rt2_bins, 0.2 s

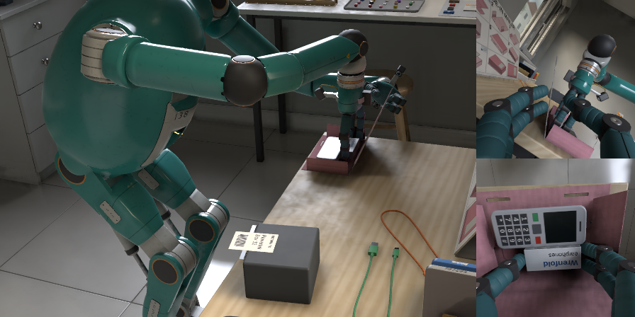R 550 11 25, 0 1 -100, -4 100 1, 70, tips 0 -47 145, 12 40 147, -12 40 147. L 591 157 82, 20 -93 31, -88 -3 48, 19, tips 0 19 145, 12 -17 147, -12 -17 147. Base. Camera 915 -1310 725, -39 79 -47, 91 41 -8

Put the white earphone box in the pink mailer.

0 128 127 133 128 128 128 101 128 127 128 128 129 128 128 129 128 128 128 128 128 128 128 218 128 128 128 128 128 128 128 128 128 128 128 128
